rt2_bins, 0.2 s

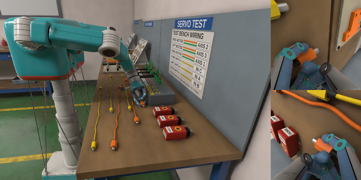R 514 -165 848, 32 -64 -70, 53 73 -42, 0, tips 0 26 79, 23 0 128, 0 17 125, 15 0 93. L 458 437 849, 13 69 -71, -71 56 42, 0, tips 0 -26 79, 26 0 127, 0 -14 123, 15 0 92. Base. Camera 426 -950 1256, 5 92 -39, 100 -5 0

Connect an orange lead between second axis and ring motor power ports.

0 129 127 129 128 128 128 255 128 128 128 128 128 128 128 128 128 128 128 128 128 128 128 128 128 128 255 128 128 128 128 128 128 128 128 128 128 128 128 128 128 128
